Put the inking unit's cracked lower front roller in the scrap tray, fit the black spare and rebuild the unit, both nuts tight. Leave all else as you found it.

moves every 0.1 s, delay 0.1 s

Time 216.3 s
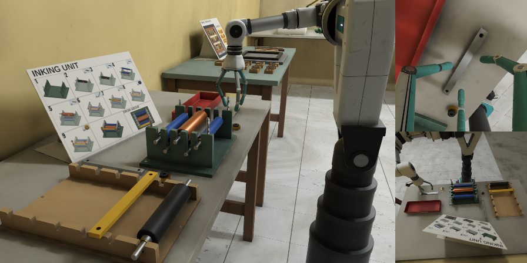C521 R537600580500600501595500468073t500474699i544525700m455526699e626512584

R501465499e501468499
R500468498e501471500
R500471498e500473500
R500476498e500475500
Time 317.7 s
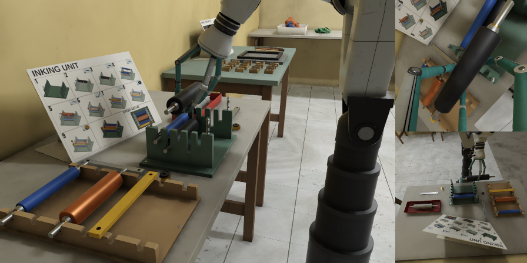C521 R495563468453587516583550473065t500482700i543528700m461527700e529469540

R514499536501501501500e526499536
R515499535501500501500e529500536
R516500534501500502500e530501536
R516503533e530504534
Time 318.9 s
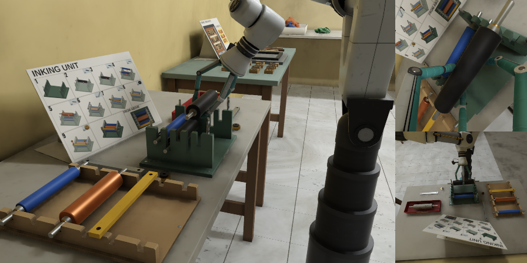C521 R504577492441578521575562476065t500482700i543529700m461527700e538480556

R504513499501500504500e494513497
R503508499501500503500
R503504498
hold
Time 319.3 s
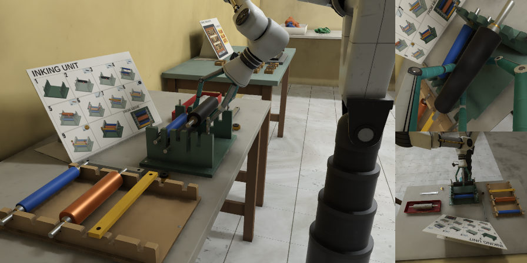C521 R505582492439576522572565477065t500482700i543529700m461527700e535485554

hold
hold
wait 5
R500500498500500501500
R499503498
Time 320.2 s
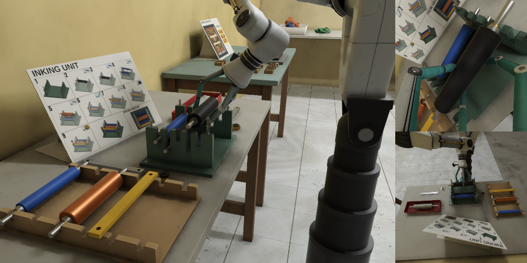C521 R504582492438576522572565477065t500482700i543529700m461527700e535485554

R498507498501500501500
R498508499501501502500e497508497
R498507499e498505498
R500505500
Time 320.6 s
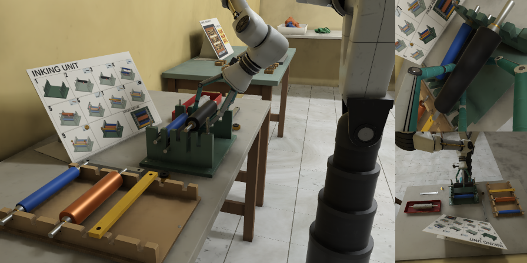C521 R503585492437574523571567477065t500482700i543529700m461527700e533488552

R500502500
hold
hold
hold
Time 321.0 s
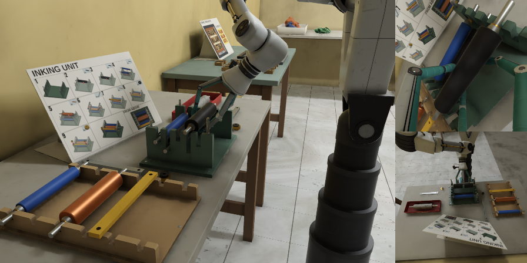C521 R503586493437574523570567477065t500482700i543529700m461527700e533488552

hold
R502499499501500500500
R502500500
R502503500501501501500
R502504499
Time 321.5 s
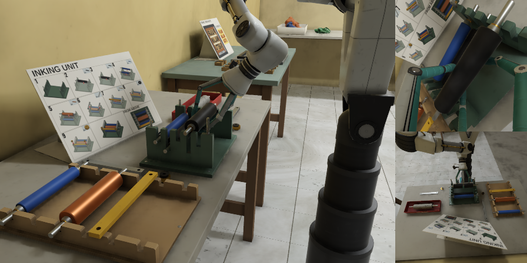C521 R503587493437574524570567477065t500482700i543529700m461527700e533489552

R502506499501500502500
R503507499501500502500
R503508499501500502500
R502507499501500502500
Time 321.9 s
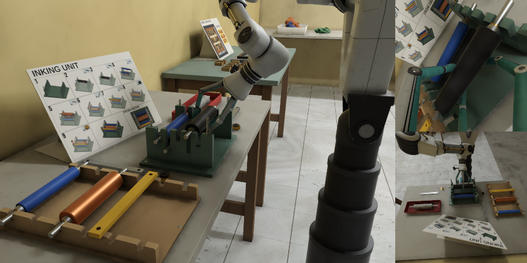C521 R503590493435572525568569478065t500482700i543528700m461528700e532493550

R502506499501500502500
R502505499e498505497
hold
hold
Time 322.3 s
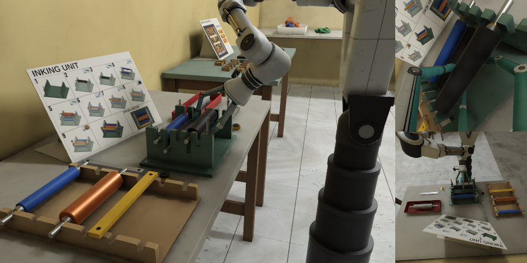C521 R503593493434571526567571478065t500482700i543527700m461528700e530496549

hold
R501498499500500501500
hold
hold
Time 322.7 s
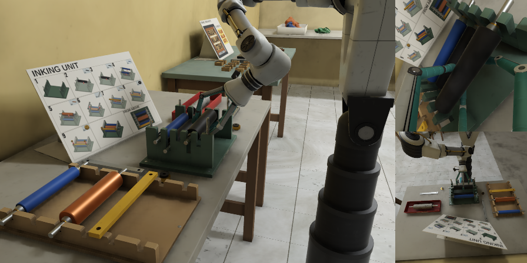C521 R503593494434570526567571479065t500482700i543528700m461528700e530496548

hold
R501500498
R501502498500500502500
R501505498501500503500
R502508499501500504500
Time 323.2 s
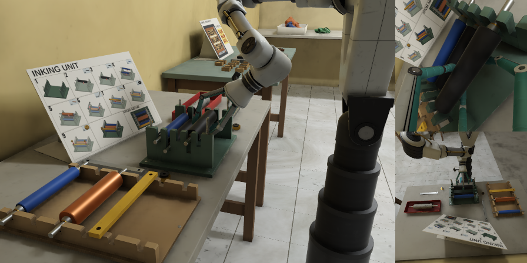C521 R503594493432569526566572479065t500483700i543528700m461528700e529498548

R503509499501500504500
R502509499501500504500
R502509498501501504500
R502510497501501504500e496514491
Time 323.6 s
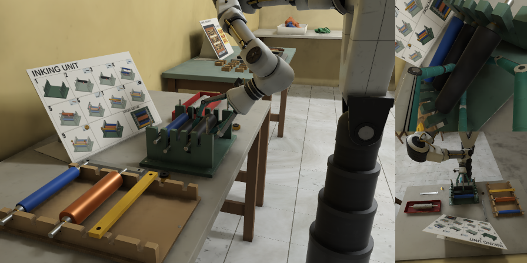C521 R503598494429565527562576480065t500483700i544528700m461528700e528504545

R502509497501500504500e494510488
R502507498501500504500e492505486
R502506498501500503500e492502487
R501503499501500502500e494499489
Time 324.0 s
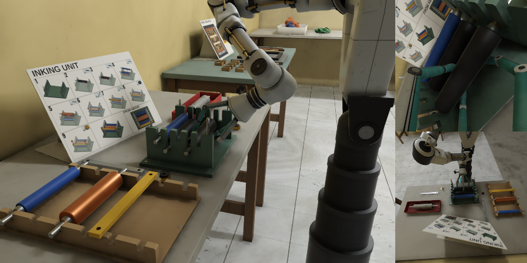C521 R503601493426561528558579481065t500483700i544528700m462528700e525507540

R501501499e497498494
Re499498498
hold
hold
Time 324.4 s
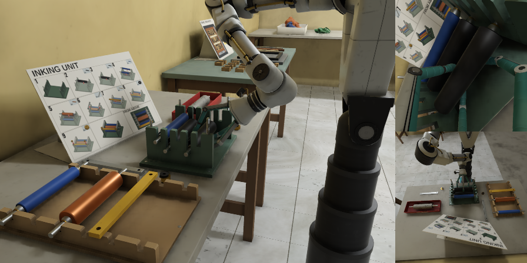C521 R503602493425560528558580482065t500483700i543529700m461527700e524507538

hold
Rt500485500i509505500m488507500
Rt500487499i516509499m478513499
Rt500488498i522512498m475514498
R501500498t500493499i512506499m487507498
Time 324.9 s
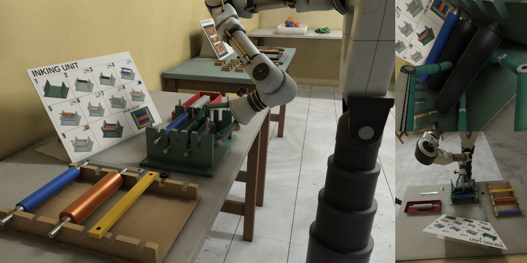C521 R503602493426560528558580482104t500470698i562539699m439539699e524506538

R500500499t500499501i498497500m502496500
Ri491493501m512490501
Rt500503501i491494501m516487501
Rt500502500i496497500m506495500
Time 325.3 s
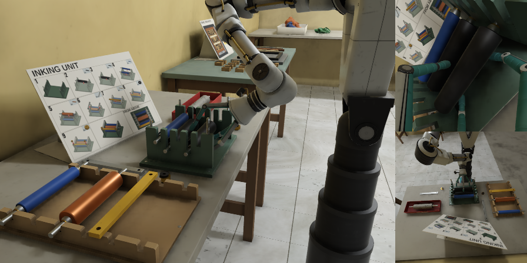C521 R503602493426561528558579482090t500469700i555533700m449530700e524506538

Ri499498500m498501500
Rt500501500m492505499
hold
Rm497501500
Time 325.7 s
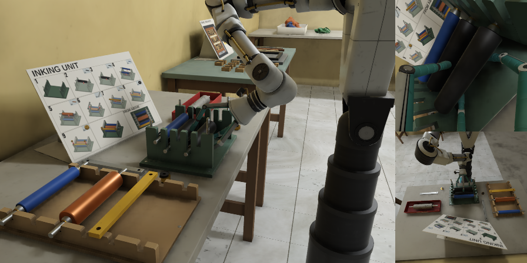C521 R503602493426561528558579482091t500471700i554531700m445533699e524506538

Rm501499500
hold
R503498498
R505496498
R509494496
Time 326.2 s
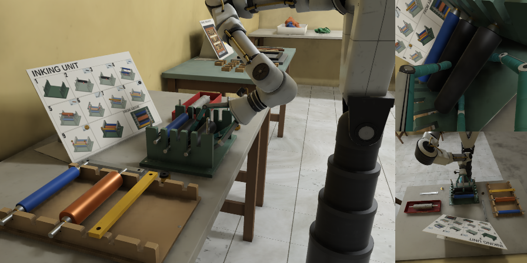C521 R503602493426561528558579482091t500471700i554531700m445532699e524507538

R511492495
R513490494500500499500
R514488493499500497500
R514486494499500496500
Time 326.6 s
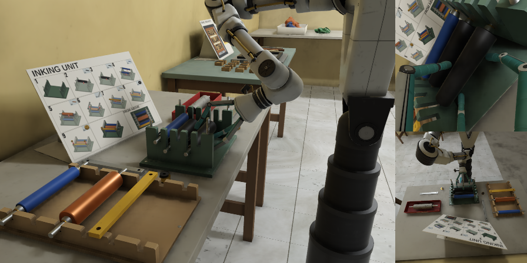C521 R508599491427562528559578481091t500471700i554531700m445532699e523507538

R512484494498500495500e502485505
R509481496498500493500e503474507
R505478496497500491500e497448494
R503477497497500490500e487414467
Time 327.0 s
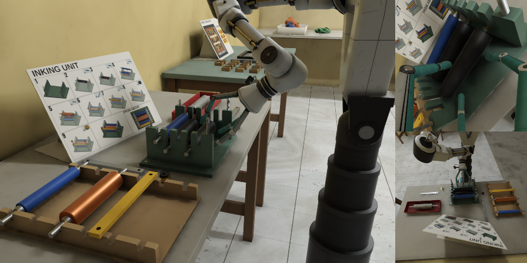C521 R511593490432569526565573479091t500471700i554531700m445532699e523498538

R501477497497500490500e486388437
R500478499498500491500e497388430
R501480501498501492500e509406439
R502487502499502494500e512441463
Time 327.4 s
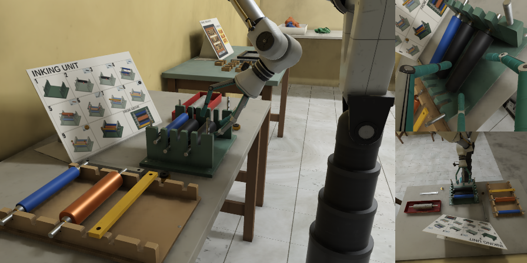C521 R512586489439576522572565477091t500471700i554531700m445532699e520461516

Re508472484
R501499501
hold
hold
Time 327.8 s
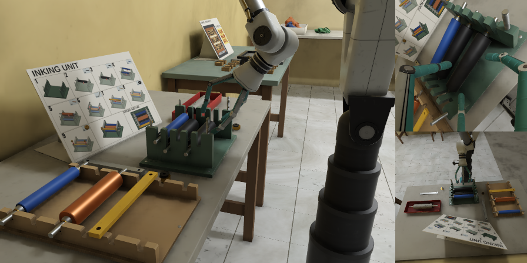C521 R512585490442578523574563476091t500471700i554531700m445532699e522454511

R498492499499500498500e509492519
R495485499499500496500e519485537
R491474501497500494500e535477556
R489468502496500492500e547475566
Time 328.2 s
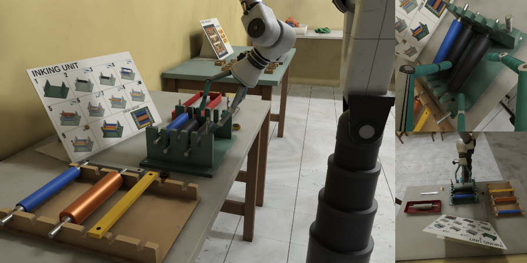C521 R510579490446581522577558474091t500471700i554531700m445532699e528450521

R482461500495499489500e555477570
R476460494494499488500e551487562
R467467483495499491500e528494533
R462477473e503499502
